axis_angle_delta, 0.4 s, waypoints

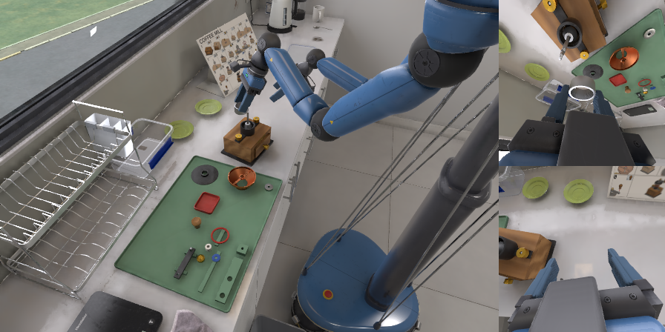R 621 -206 1002, 61 23 -75, 36 -93 0, 94. L 608 81 1107, 27 31 -91, -75 66 0, 47. Base. Camera 91 845 1737, 37 -59 -71, -84 -54 1

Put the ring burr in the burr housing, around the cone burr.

right position: 0.0 0.0 0.0
left position: 0.8 -5.1 0.1; rotation: -0.34 -0.27 -0.90 1.1; gripper: 3.7
